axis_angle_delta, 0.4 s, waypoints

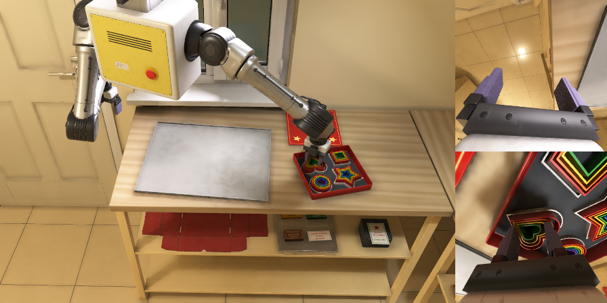R 265 -561 46, 0 0 -100, -14 -99 0, 46. L 111 324 148, 0 0 -100, 0 -100 0, 94. Base. Camera -1067 -747 1319, 66 29 -69, 40 -92 0

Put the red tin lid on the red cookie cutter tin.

right position: 2.8 0.7 3.2
left position: 0.0 0.0 0.0
base: 0.0 0.0 0.0
